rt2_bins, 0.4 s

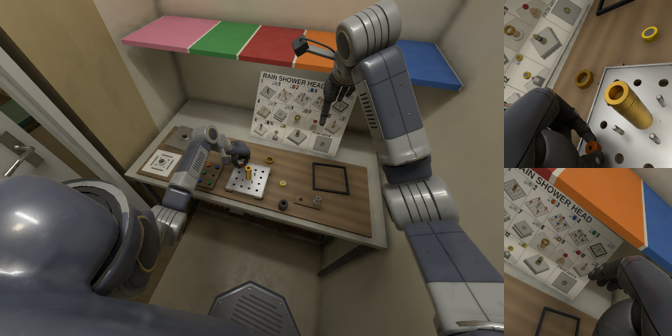R 590 15 373, 0 0 -100, 100 0 0, 96, tips 15 -12 123, 21 106 124, 4 106 125, -13 107 122, -28 104 102. L 558 269 40, 2 0 -100, -77 64 -1, 2, tips 17 -34 124, 16 -58 125, 7 -45 63, -10 -43 56, -22 -42 51. Camera 99 28 690, 56 24 -79, 39 -92 0

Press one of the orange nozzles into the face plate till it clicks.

0 128 128 128 128 128 128 0 128 128 128 128 128 128 128 128 128 128 128 128 128 128 128 128 127 127 128 128 128 255 127 128 128 128 129 127 128 128 128 128 128 128 128 128 128
